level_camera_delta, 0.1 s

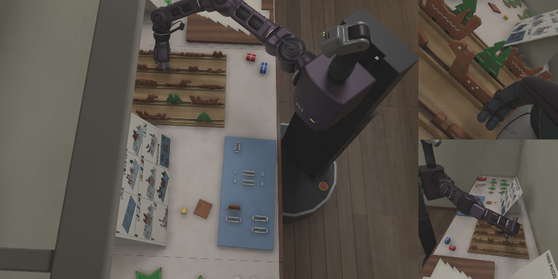R -165 1423 891, 0 100 0, -2 0 -100, 19, tips 12 23 104, 20 55 105, 5 55 105, -8 34 56, -18 33 50. Base. Camera 1485, 0 93 37, 100 0 0

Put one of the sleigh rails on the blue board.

R500509500500500500501t500500500m499499500r500500500l500500499
